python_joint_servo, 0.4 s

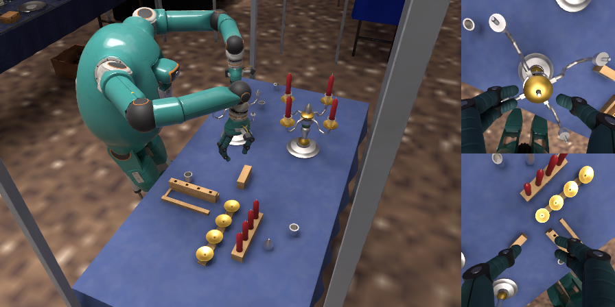R joints 81 82 -70 97 -82 92 3, 445 -383 1003, -6 -6 -100, -86 -50 8, 52, tips 0 -35 145, 12 34 147, -12 34 146. L joints 88 36 -67 98 -94 92 -3, 427 14 969, 2 -5 -100, 13 -99 5, 56, tips 0 35 136, 12 -36 136, -12 -39 137. Torso joints 486. Base. Camera 500 -1387 1883, -5 75 -66, 100 6 -2
right.servo_j([1.422, 1.430, -1.217, 1.692, -1.436, 1.612, 0.051])
right.gripper.move(0.052)
right.move_thumb(0.000, -0.035, 0.145)
right.move_index(0.012, 0.034, 0.147)
right.move_middle(-0.012, 0.034, 0.146)
left.servo_j([1.528, 0.625, -1.161, 1.715, -1.632, 1.599, -0.056])
left.gripper.move(0.056)
left.move_thumb(0.000, 0.035, 0.136)
left.move_index(0.012, -0.036, 0.136)
left.move_middle(-0.012, -0.039, 0.137)
torso.move(0.486)
base.move(0.000, 0.000, 0.000)

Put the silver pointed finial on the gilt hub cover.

right.servo_j([1.422, 1.429, -1.218, 1.692, -1.437, 1.612, 0.052])
right.gripper.move(0.056)
right.move_thumb(0.000, -0.037, 0.145)
right.move_index(0.012, 0.036, 0.147)
right.move_middle(-0.012, 0.036, 0.146)
left.servo_j([1.620, 0.708, -1.077, 1.705, -1.507, 1.704, -0.104])
left.gripper.move(0.031)
left.move_thumb(0.000, 0.025, 0.130)
left.move_index(0.012, -0.023, 0.130)
left.move_middle(-0.012, -0.023, 0.130)
